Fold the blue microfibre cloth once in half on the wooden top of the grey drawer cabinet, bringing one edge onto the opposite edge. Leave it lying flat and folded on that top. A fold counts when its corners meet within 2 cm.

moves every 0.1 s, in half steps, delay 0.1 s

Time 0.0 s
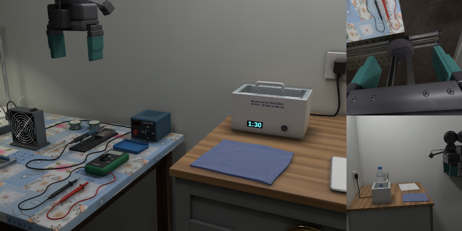C517 R448529452500600500590500456094e431480434

hold
B500495500
B500483500
B500467500
B500453500
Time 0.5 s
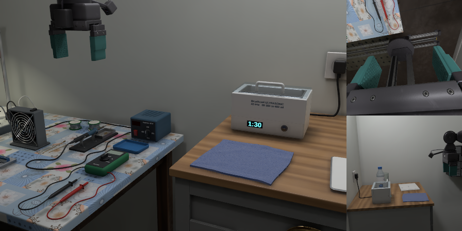C517 R453529449500600500590500456094e437480431

B500447500
B500447500
B500455500
B500469500
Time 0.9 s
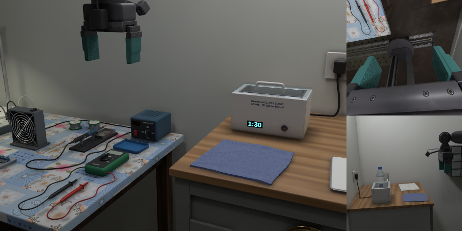C517 R474529439500600500590500456094e456480421

B500486500
hold
hold
hold
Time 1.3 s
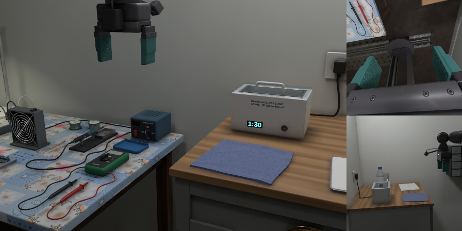C517 R476529438500600500590500456094e459480420

hold
hold
hold
R522500500500500500460
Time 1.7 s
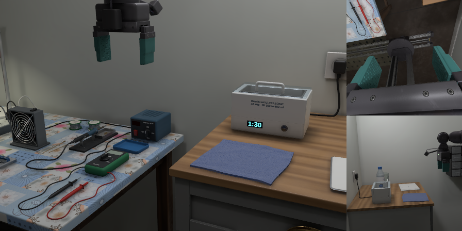C517 R476529438500600500590500456094e459480420

R548500498500502500460
R576500499500502500460
R590500499500502500500
R598500499500504500500
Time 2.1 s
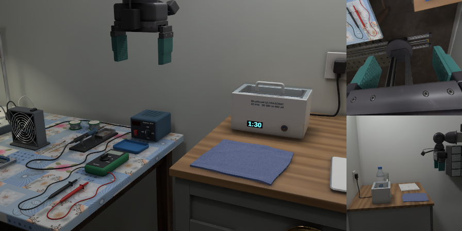C517 R488529438500600500589500455091e467480420

R600500499500504498460
R600500499500502498465
R602500497500502498500
R602500497500504500500
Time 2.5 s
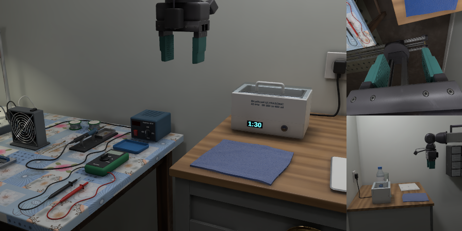C517 R511529438500600500588500453050e492480422

R600500499500504500500
R600500499
R600500499500502498500
R600500499500504498500
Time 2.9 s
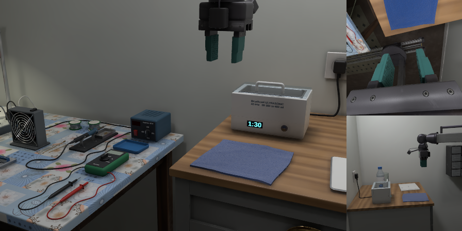C517 R532529438500600500587500451042e512480424

R598500497
R592500499500504500500
R582500499
R564500499
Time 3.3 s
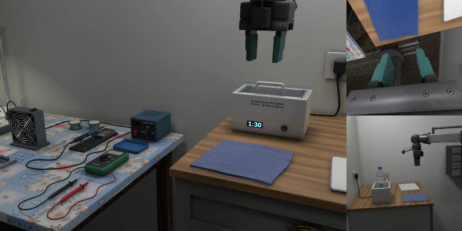C517 R550529437499600500586501449042e526480424

R546500498500502498500
R524500498
R508500500
hold
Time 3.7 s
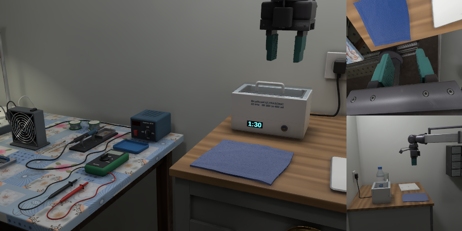C517 R558529437500600500586500448042e536480425

hold
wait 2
R500506500
R500516500e500516500
R500528500e500528500
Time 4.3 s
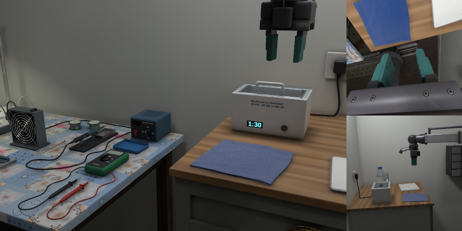C517 R558529437500600500586500448042e536480425

R500538500e500538500
R500548500e500544500
R500556500e500546500
R500560500e500546500
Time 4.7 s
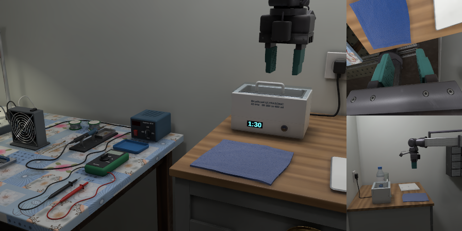C517 R558538437500600500586500448042e536490425

R500560500e500546500
R500558500e500546500
R500560500e500546500
R500560500e500546500
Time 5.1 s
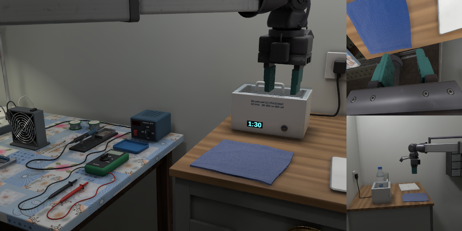C517 R558547437500600500586500448042e536498425

R500560500e500546500
R500558500e500546500
R500560500e500546500
R500558500e500546500
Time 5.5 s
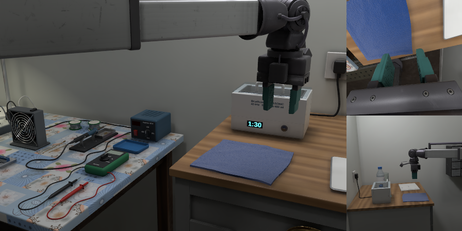C517 R558558437500600500586500448042e536510425

R500558500e502546500
R500560500e500546500
R500560500e500546500
R500558500e500546500
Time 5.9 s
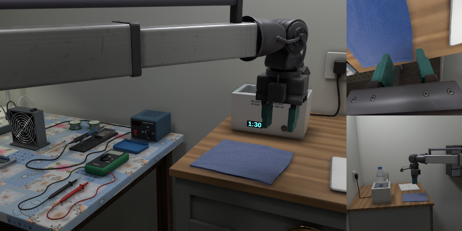C517 R558567437500600500586500448042e536518425

R500556500e500546500
R500552500e500546500
R500542500e502542500
R500526500e502526500
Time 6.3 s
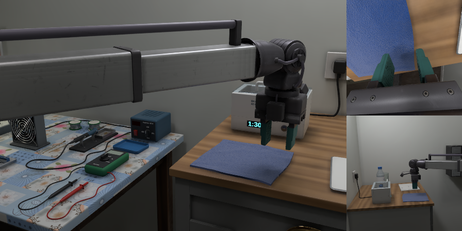C517 R558578437500600500586500448042e536530425

hold
R500500500
hold
hold
R500504500
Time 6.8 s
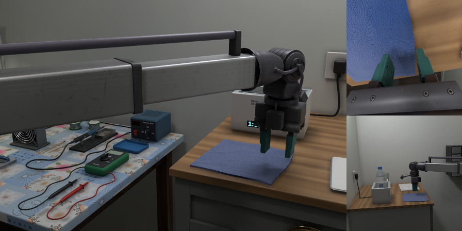C517 R558580437500600500586500448042e536531425

R500518500e500518500
R500534500e500534500
R500544500e500544500
R500538500e500538500
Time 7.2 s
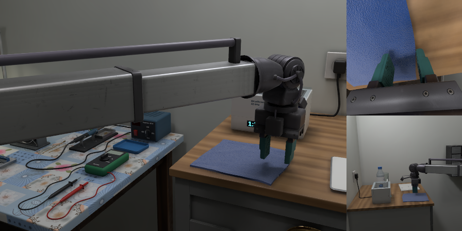C517 R558585437500600500586500448042e536535425

R500526500e502526500
hold
hold
R502504500
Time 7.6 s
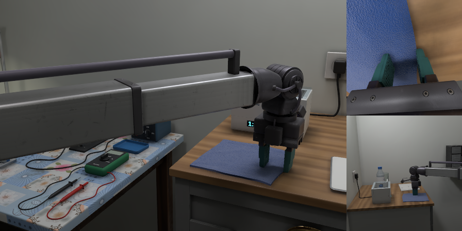C517 R558588437500600501585500448042e536540425

hold
hold
R502504500498500500490
R502504500498500500490
R502504500498500500490
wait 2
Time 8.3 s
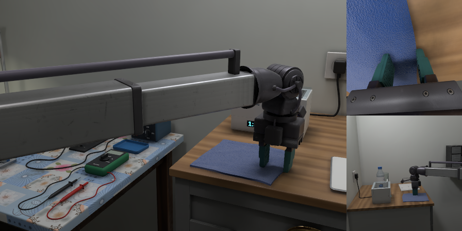C517 R557588437500600500585500448034e536540425

R504504500498500500490
R504504500498500500490
R504504500500500500490
R504504500500498500490
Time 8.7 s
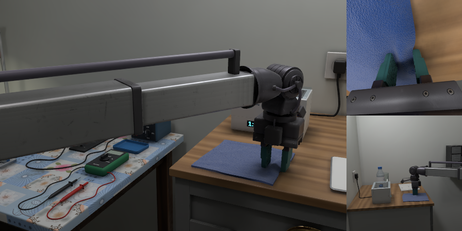C517 R557588437500600501585501448026e537540425

R504504502498498498490
R504504502498500498490
R504504502498500500490
R504504500498500500492
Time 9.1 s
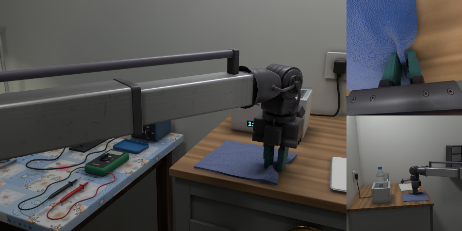C517 R557588437500600500586500449016e536540425

R504504500500500500492
R504504500500500500494
R506504500498500500494
R504504500498500498495
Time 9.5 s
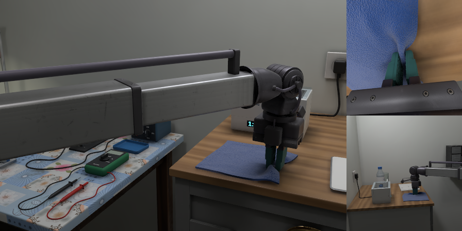C517 R557588437499600501586501449010e537540425

R504504500498500498495
R504504500496500494495
R504502500490500484500
R504500500482502474500
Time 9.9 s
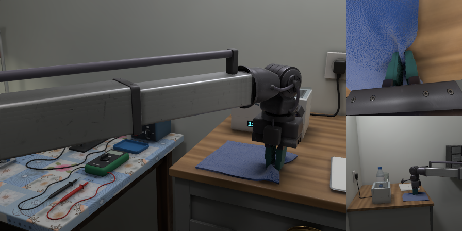C517 R557588437504600498586495449009e534540426

R506496500478502468500
R504490500478500464500
R502482502476500462500
R494476504476500464500
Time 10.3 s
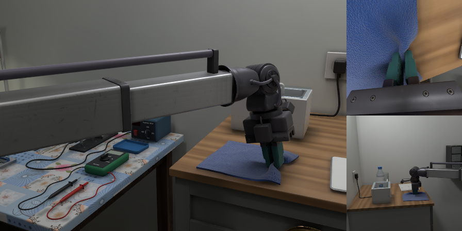C517 R558586437528595483581468451008e523540432

R490470506478500466500
R486468510480500466500
R482468512482500470500
R474470516484500474500
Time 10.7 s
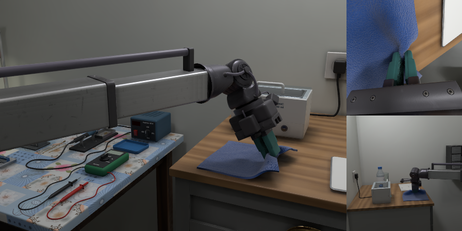C517 R555580439548583471571444457007e512540438

R470472518486500478500
R466476522488500482500
R466484522492500488500
R474490518494500492500
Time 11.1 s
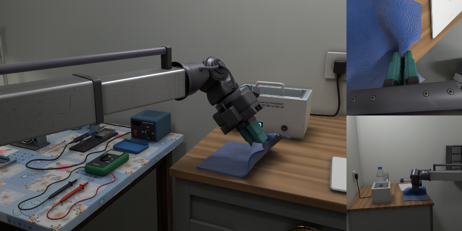C517 R548576443559573465562432462007e501540444

R488496508
hold
hold
hold
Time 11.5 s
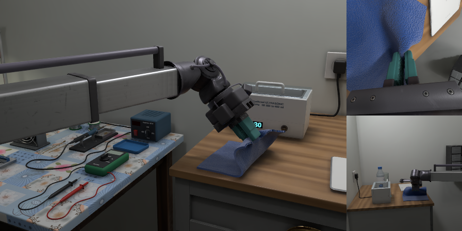C517 R546575444560572464561430463007e499540445

hold
hold
hold
R484502510502500502500
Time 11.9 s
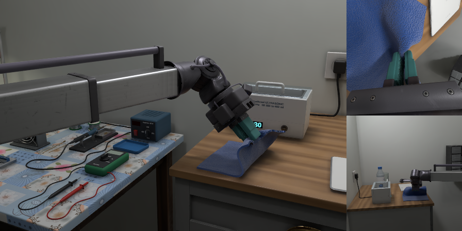C517 R546575444560572464561430463007e499540445

R466506518504500504500
R458512522506498508500
R458518522508498514500
R462524522512500520500
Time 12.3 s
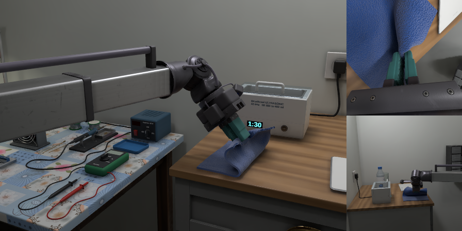C517 R539577448556576467566435461007e494540447

R466528520514500522500
R474528514516500524500
R482526510516500524500
R490516506510500516500
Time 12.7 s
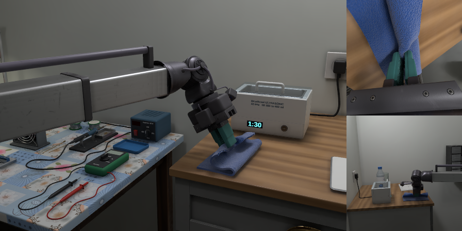C517 R533583451542587476575451455007e494540446

hold
hold
hold
hold
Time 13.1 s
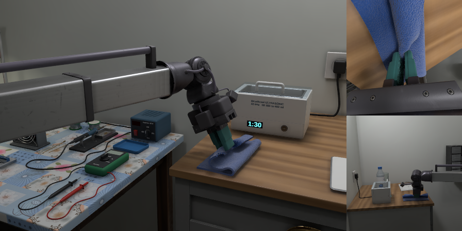C517 R532583452540589477576454454007e495540446

R500502500500500500535
hold
R500500500
hold
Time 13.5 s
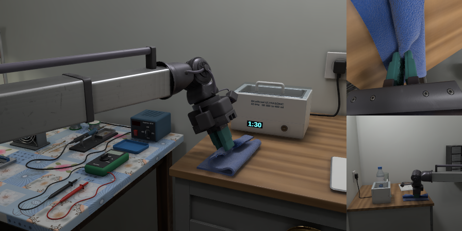C517 R532584452540589477576454454018e495540446

hold
hold
hold
hold
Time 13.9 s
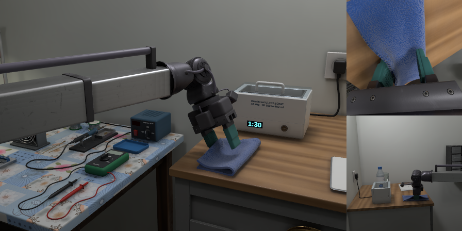C517 R532584452540589477576454454042e495540446

hold
R496492502496500494500
R492484506490500484500
R486476510486500476500
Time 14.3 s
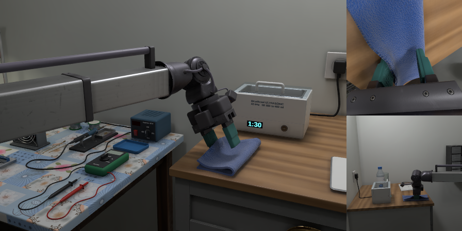C517 R531582452544586474574449456042e492540447

R480470512484500474518
R470464518482500472500
R460460524482500470500
R450462530482500472500
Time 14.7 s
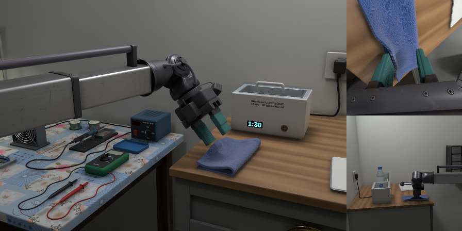C517 R526575456560572465562431463045e480540454

R444462534484500474500
R446466534486500478500
R452470530488500482500
R462476524492500486500
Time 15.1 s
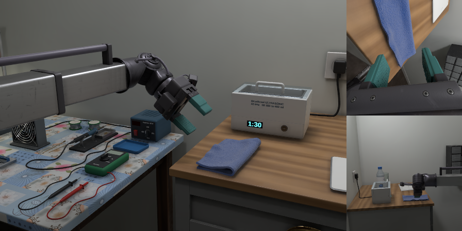C517 R514568462571558459550418470060e466540462

R474484516494500490500
R486490508496500494500
hold
hold
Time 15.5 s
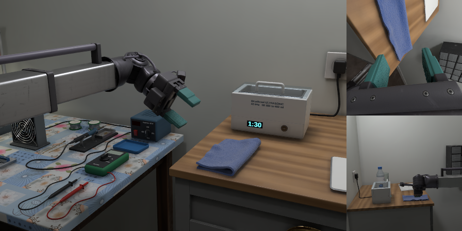C517 R511566464573553458545415472060e461540464

hold
hold
hold
hold
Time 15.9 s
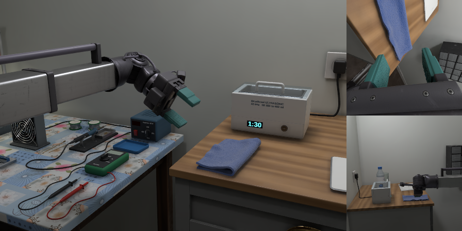C517 R511566464573553457545415472060e461540464

hold
hold
hold
hold
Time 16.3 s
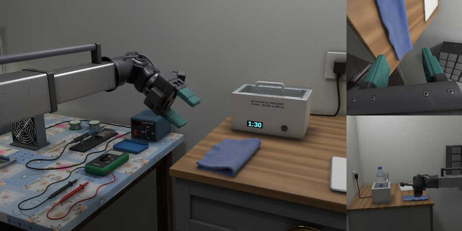C517 R511566464573553457545415472060e461540464

done
